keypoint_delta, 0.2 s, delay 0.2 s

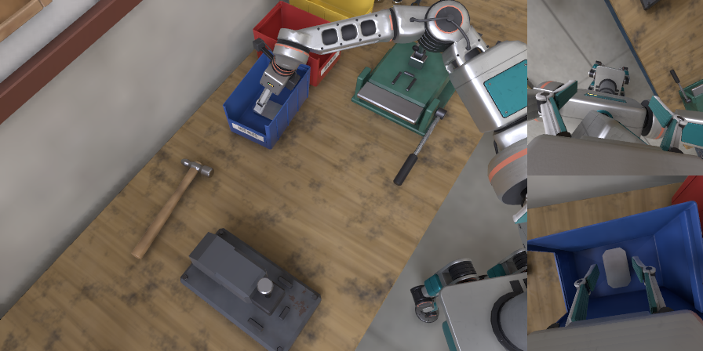R -71 994 787, -30 93 18, 52 0 85, 73. L 353 638 171, 0 100 0, -15 0 99, 144. Camera 1062, -7 88 47, 100 8 0

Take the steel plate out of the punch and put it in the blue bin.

R536420477453470529452470529 L500500500
